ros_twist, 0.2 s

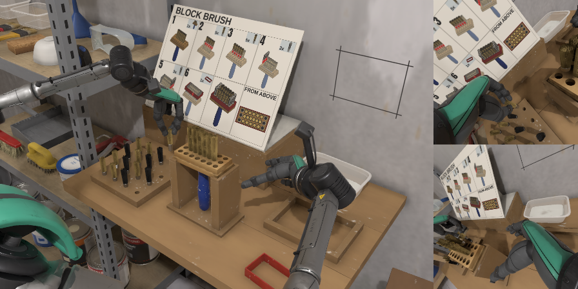R 615 -165 146, -19 86 -47, 98 13 -17, 96, tips 15 -12 123, 21 106 124, 4 106 125, -12 107 122, -28 104 102. L 635 123 144, -3 0 -100, -98 20 3, 6, tips 15 -36 124, 24 -56 125, 6 -57 125, -10 -42 57, -22 -42 52. Base. Camera -27 -575 692, 66 54 -53, 63 -78 -1

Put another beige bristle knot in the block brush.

right_twist: {linear: {x: 0.000, y: 0.000, z: 0.000}, angular: {x: 0.00, y: 0.00, z: 0.00}}
right_gripper: {position: 0.096}
right_thumb: {thumb_x: 0.000, thumb_y: 0.000, thumb_z: 0.000}
right_index: {index_x: 0.000, index_y: 0.000, index_z: 0.000}
right_middle: {middle_x: 0.000, middle_y: 0.000, middle_z: 0.000}
right_ring: {ring_x: 0.000, ring_y: 0.000, ring_z: 0.000}
right_little: {little_x: 0.000, little_y: 0.000, little_z: 0.000}
left_twist: {linear: {x: 0.012, y: -0.033, z: 0.174}, angular: {x: 0.01, y: 0.11, z: 0.23}}
left_gripper: {position: 0.000}
left_thumb: {thumb_x: 0.000, thumb_y: 0.000, thumb_z: 0.000}
left_index: {index_x: 0.000, index_y: 0.000, index_z: 0.000}
left_middle: {middle_x: 0.000, middle_y: 0.000, middle_z: 0.000}
left_ring: {ring_x: 0.000, ring_y: 0.000, ring_z: 0.000}
left_little: {little_x: 0.000, little_y: 0.000, little_z: 0.000}
cmd_vel: {linear: {x: 0.000, y: 0.000}, angular: {z: 0.00}}
